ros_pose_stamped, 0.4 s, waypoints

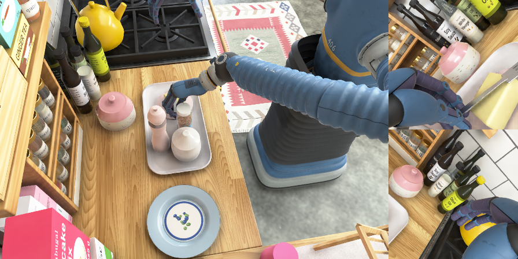R 718 5 1157, 0 0 -100, 100 0 0, 116, tips 15 -27 139, 23 111 142, 6 111 142, -11 111 137. L 757 218 953, 29 8 -95, -96 2 -29, 3, tips 15 -34 145, 23 -51 142, 6 -52 142, -10 -47 138. Camera 800 808 1730, -9 -54 -83, -99 16 1
right_pose: {position: {x: 0.7184, y: 0.0054, z: 1.1568}, orientation: {x: -0.707, y: -0.707, z: 0.002, w: 0.000}}
right_gripper: {position: 0.1162}
right_thumb: {thumb_x: 0.0150, thumb_y: -0.0270, thumb_z: 0.1387}
right_index: {index_x: 0.0230, index_y: 0.1107, index_z: 0.1422}
right_middle: {middle_x: 0.0061, middle_y: 0.1109, middle_z: 0.1421}
right_ring: {ring_x: -0.0106, ring_y: 0.1115, ring_z: 0.1375}
left_pose: {position: {x: 0.7569, y: 0.2185, z: 0.9531}, orientation: {x: -0.696, y: 0.701, z: -0.074, w: 0.135}}
left_gripper: {position: 0.0027}
left_thumb: {thumb_x: 0.0145, thumb_y: -0.0337, thumb_z: 0.1446}
left_index: {index_x: 0.0233, index_y: -0.0508, index_z: 0.1423}
left_middle: {middle_x: 0.0064, middle_y: -0.0520, middle_z: 0.1418}
left_ring: {ring_x: -0.0104, ring_y: -0.0468, ring_z: 0.1376}

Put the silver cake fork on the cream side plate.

right_pose: {position: {x: 0.7182, y: 0.0053, z: 1.1570}, orientation: {x: -0.707, y: -0.707, z: 0.001, w: 0.000}}
left_pose: {position: {x: 0.7558, y: 0.2167, z: 0.9768}, orientation: {x: -0.696, y: 0.701, z: -0.075, w: 0.135}}
left_gripper: {position: 0.0000}
left_thumb: {thumb_x: 0.0159, thumb_y: -0.0444, thumb_z: 0.1426}
left_index: {index_x: 0.0215, index_y: -0.0394, index_z: 0.1391}
left_middle: {middle_x: 0.0058, middle_y: -0.0448, middle_z: 0.1403}
left_ring: {ring_x: -0.0104, ring_y: -0.0450, ring_z: 0.1376}
